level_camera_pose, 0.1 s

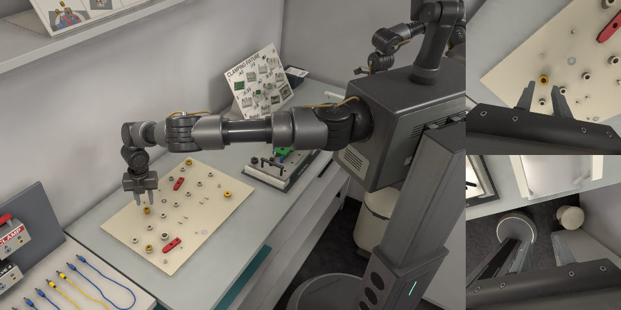R 563 842 1348, 0 100 0, 57 0 82, 44. L -311 970 934, 0 100 0, 100 0 9, 33. Base. Camera 1043, 0 63 78, 100 0 0
R641711587500600500557500582044 L422742484500600500600500509033 B500500500

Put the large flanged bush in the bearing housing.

L422745484
